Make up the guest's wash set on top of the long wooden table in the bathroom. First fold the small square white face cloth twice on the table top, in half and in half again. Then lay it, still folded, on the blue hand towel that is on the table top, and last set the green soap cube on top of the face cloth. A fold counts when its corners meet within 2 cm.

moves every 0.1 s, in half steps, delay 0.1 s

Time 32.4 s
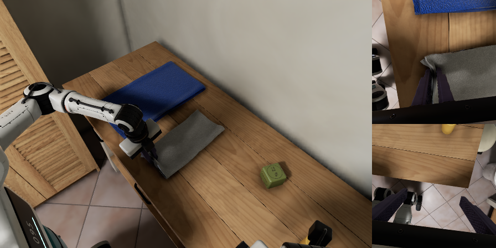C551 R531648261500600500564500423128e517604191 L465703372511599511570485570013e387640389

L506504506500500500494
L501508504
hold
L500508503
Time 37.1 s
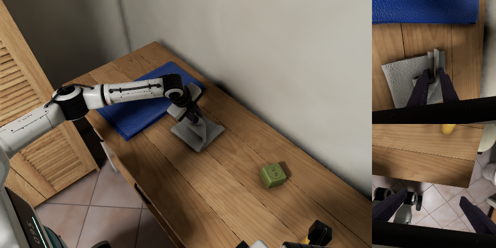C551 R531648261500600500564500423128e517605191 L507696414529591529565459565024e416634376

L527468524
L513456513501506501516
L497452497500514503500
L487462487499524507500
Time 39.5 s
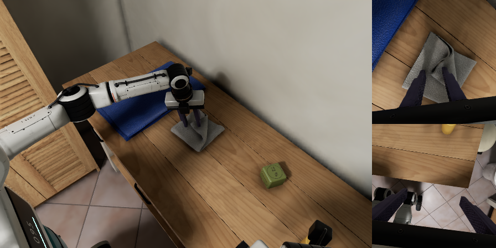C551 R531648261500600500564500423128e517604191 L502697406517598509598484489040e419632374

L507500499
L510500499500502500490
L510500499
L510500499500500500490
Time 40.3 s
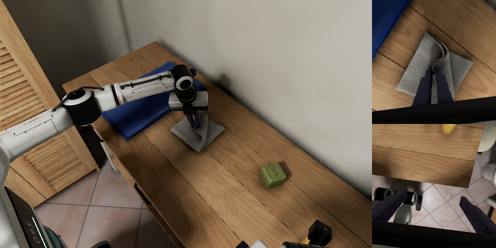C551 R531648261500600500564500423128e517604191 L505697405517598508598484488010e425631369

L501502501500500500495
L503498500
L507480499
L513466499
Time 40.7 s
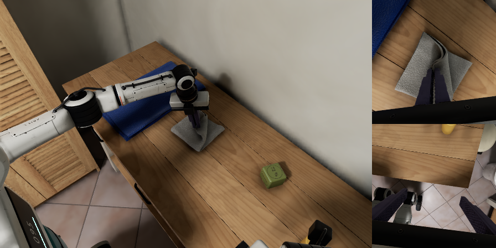C551 R531648261500600500564500423128e517604191 L506697405517598508598484488005e427630368

L510474499500500500490
hold
hold
L527474501506500483500
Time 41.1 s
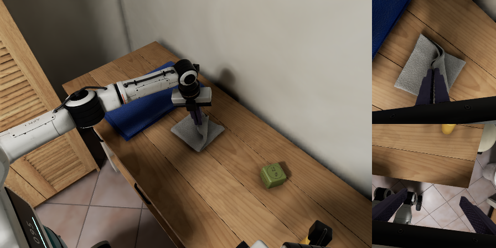C551 R531648261500600500564500423128e517604191 L507693405517598508598484488004e429627366

L551446500513500467500
L559462497514500460500e445512549
L566506496513502459500
L557542494510502467500
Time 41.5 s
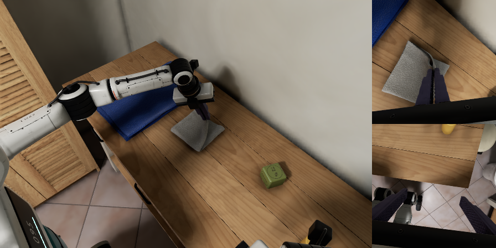C551 R531648261500600500564500423128e517604191 L518686405539591517592463486004e419631375

L538554496506502477500
L520542497504500487500
L508524500
hold
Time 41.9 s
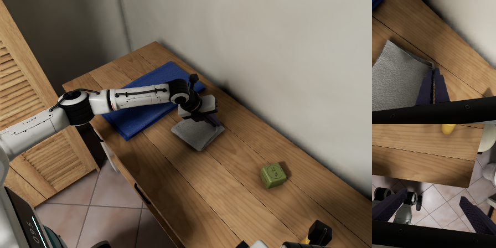C551 R531648261500600500564500423128e517604191 L525695404551584521586452483004e417637375

L500502500
hold
hold
L500502500499502499520
hold
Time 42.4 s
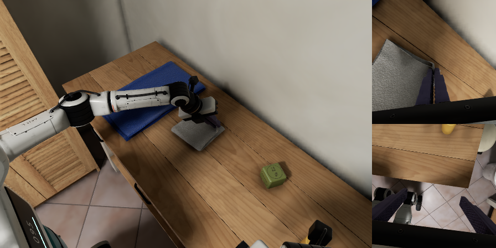C551 R531648261500600500564500423128e517604191 L525696404551584521586452483004e417638375

L500500500500500500500
hold
hold
hold
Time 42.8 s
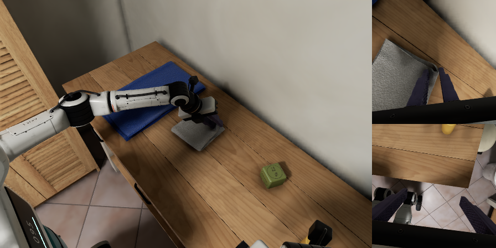C551 R531648261500600500564500423128e517604191 L525696404551583520586452483024e417638375

hold
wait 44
L514498500
L537496497
L544482496
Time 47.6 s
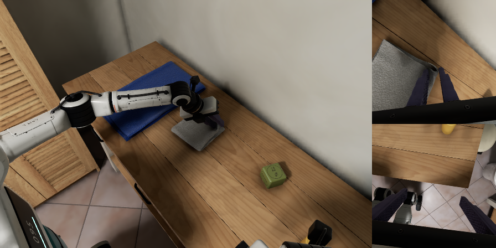C551 R531648261500600500564500423128e517604191 L529695404551583520586451483024e422637371

L535466496500500500521
L513454496499494501500
L484452493496484501500
L456464490490472504500
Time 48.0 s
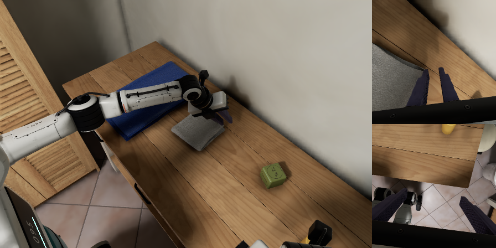C551 R531648261500600500564500423128e517604191 L532686403549584521587452489034e426632368

L436480484482460507500
L428492479479452510500e465486532
L424498477479448510500
L421502477479448510500
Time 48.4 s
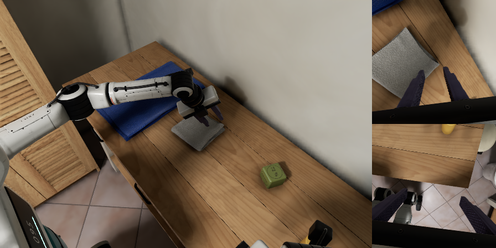C551 R531648261500600500564500423128e517604191 L517683398537590524587458525045e418629376

L419506476477450511500
L414514473477452511500
L407522469479452510500
L425522476483464508500
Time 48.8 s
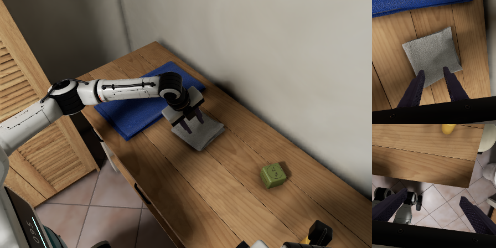C551 R531648261500600500564500423128e517604191 L498686392522595521573470561045e409632382

L466512489492482506500
L493504496
L499502499499500501500
hold
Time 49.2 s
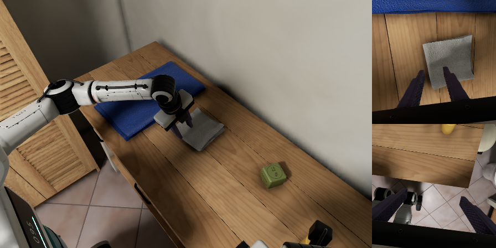C551 R531648261500600500564500423128e517604191 L494687391519596519568473568045e407633382

hold
L503516500
L507538504499498501500
L508552506
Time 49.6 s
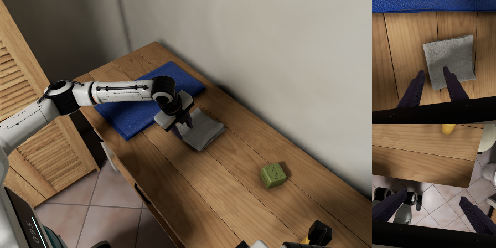C551 R531648261500600500564500423128e517604191 L495691391518597518568474568045e408634382

L508554506500498500500
L504544504
L501534501
L503520503
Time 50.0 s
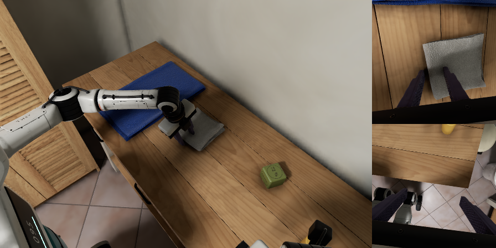C551 R531648261500600500564500423128e517604191 L496701392518597518568474569045e409639380

L503510503500500500488
L506506506
L507508507500500500477
L508508508
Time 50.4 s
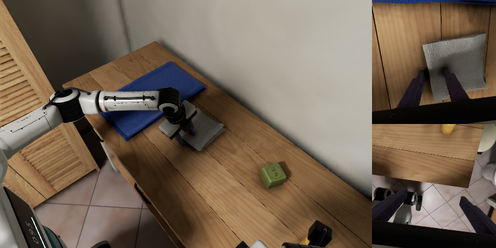C551 R531648261500600500564500423128e517604191 L496702393517597517568475569046e410639380

L510508510501500499465
L508508511
L508508511501500499460
L508508511503500497460
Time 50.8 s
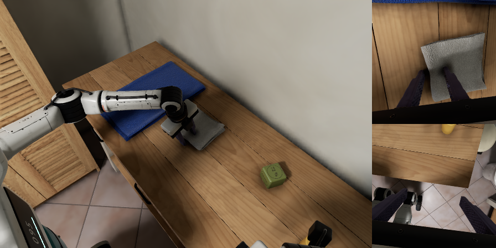C551 R531648261500600500564500423128e517604191 L498702395517597518568475569025e411639379

L503506503501500499490
L499510499500500500494
L499510499499500501494
L497502497499500501493e500492503
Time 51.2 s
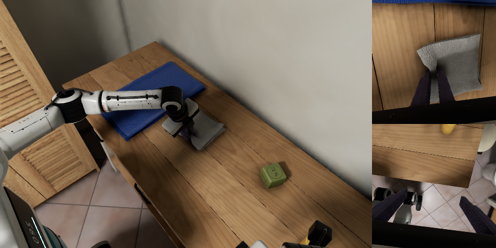C551 R531648261500600500564500423128e517604191 L499702395519596519567474569016e411639379

L496488496499500501492
L494480494499500501494
L494474494499500501495
L496476496500500500495
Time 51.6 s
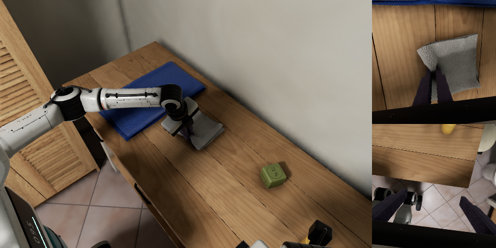C551 R531648261500600500564500423128e517604191 L498698394518597518567474569012e411636380

L499488499500500500494
L499498501499500501495
L500500500499500501494
L500500500500500500494
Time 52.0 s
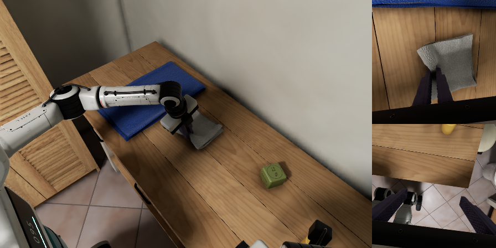C551 R531648261500600500564500423128e517604191 L498696394518597518567475569011e411636380

hold
L500500500
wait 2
L506470506494500506500
L511438511489500511500
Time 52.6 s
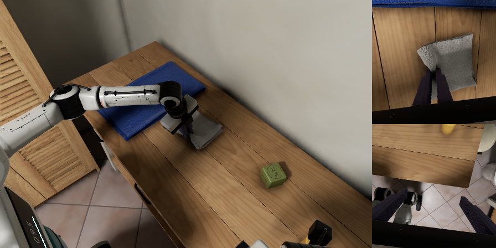C551 R531648261500600500564500423128e517604191 L498694395516597516568477570011e412634379

L514422511490500510500
L513420513
L510412518503500500500
L506410520507504496500
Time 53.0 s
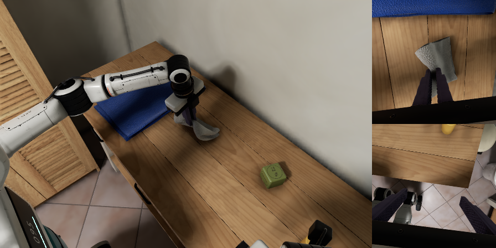C551 R531648261500600500564500423128e517604191 L501676398512598513569482571011e420623375

L494420520504524496500
L480436520500544500500
L469448520497554503500
L463456517499556504500e472472517
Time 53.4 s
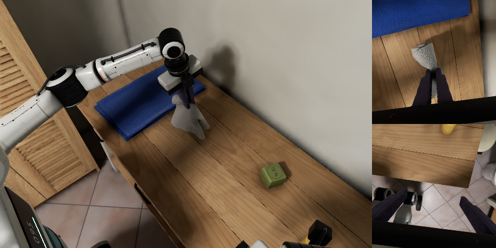C551 R531648261500600500564500423128e517604191 L497661402517598509585481549011e416617377

L462464515499556504500
L462476515499558504500
L462488515499558504500
L462496515500558506500
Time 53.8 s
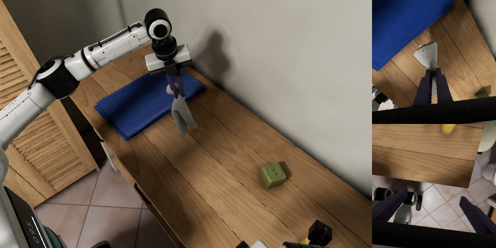C551 R531648261500600500564500423128e517604191 L488655406516599501598484509010e411613380

L465498516501558504500
L465500516503556508500
L466500514507550518500
L467500513516546527500
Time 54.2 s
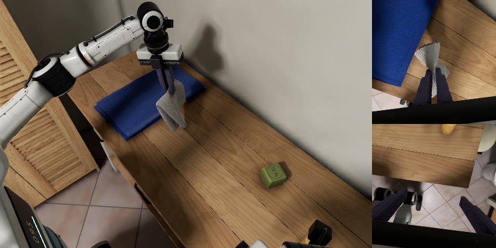C551 R531648261500600500564500423128e517604191 L481655409508600498594492468010e411612380

L467500513520546531500
L469500514521544533500
L470500516520544531500
L467500516518542530500
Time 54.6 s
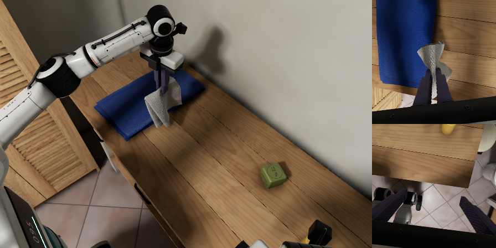C551 R531648261500600500564500423128e517604191 L474655412487598514577519439010e415609377

L459504518513528521500e477492514
L452510523507514513500e456484524
L453520524e453492527
L463530523499502501500e458504523
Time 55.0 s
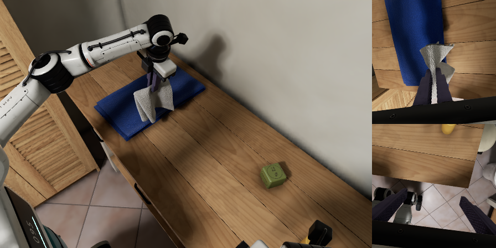C551 R531648261500600500564500423128e517604191 L464658417479595523565531431010e408608381

L473536521
L477536520
L476536524
L473534530
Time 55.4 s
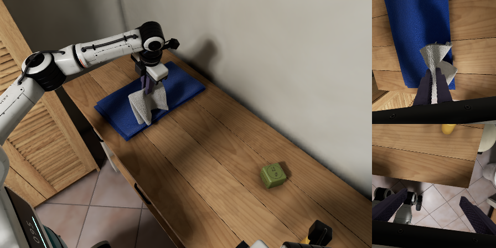C551 R531648261500600500564500423128e517604191 L458666422479595522565531430010e402611385

L467532535
L463530540
L462530544
L462530541
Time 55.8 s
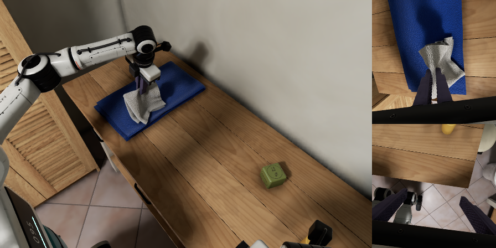C551 R531648261500600500564500423128e517604191 L451673430479595522565530430010e395615388

L463534540
L465536538
L467540535
L472540531
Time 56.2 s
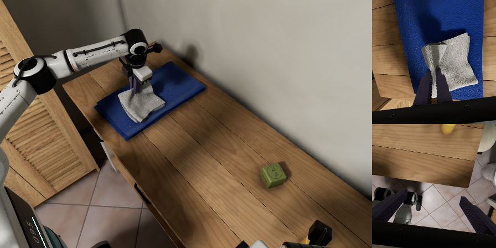C551 R531648261500600500564500423128e517604191 L444680438479595522565530430010e391618389

L475540525
L479536524
L480536523
L483534520
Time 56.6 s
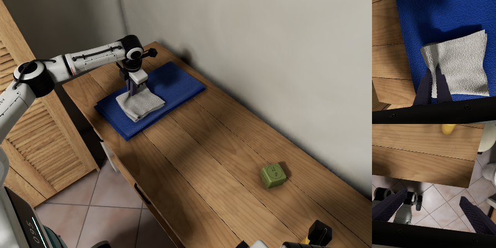C551 R531648261500600500564500423128e517604191 L438688443479595522565530430010e388622390

L489522511
L496506504
hold
hold
L500500500500500500514
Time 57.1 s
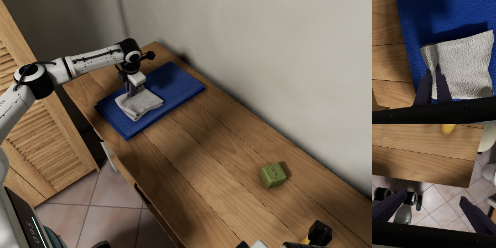C551 R531648261500600500564500423128e517604191 L436692446479595522565530430010e387624390

Le501492501
hold
hold
hold
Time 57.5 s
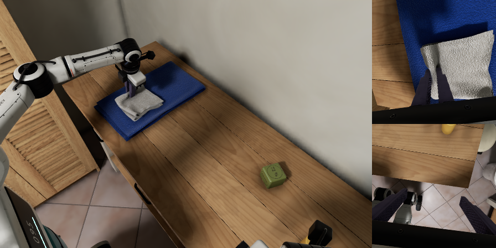C551 R531648261500600500564500423128e517604191 L436692446479595522565530430024e387623390

hold
L499498501
L484492516
L473482530
L476466527
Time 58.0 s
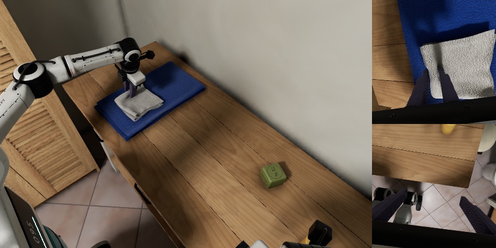C551 R531648261500600500564500423128e517604191 L434691448479595522565530430024e386623390

L489450511500500500540
L513442490503502494540
L535450468504506490540
L558474448506510483540
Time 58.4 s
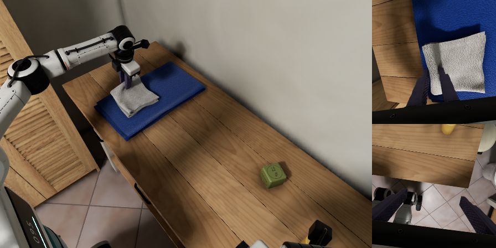C551 R531648261500600500564500423128e517604191 L434680448482596523565529430024e383618391

L572498434506512477540e470496504
L578508428506512475540e472504503
L581510425506514475520e486510503
L581510425506514475500e487512501
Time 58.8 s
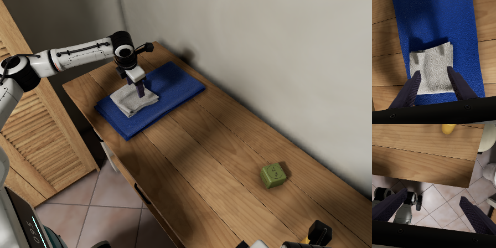C551 R531648261500600500564500423128e517604191 L450679434501596529563522425065e378619392

L582508427507514473500e499512501
L581508428506514475500e500512500
L581508428504514473500
L581508428504514473500
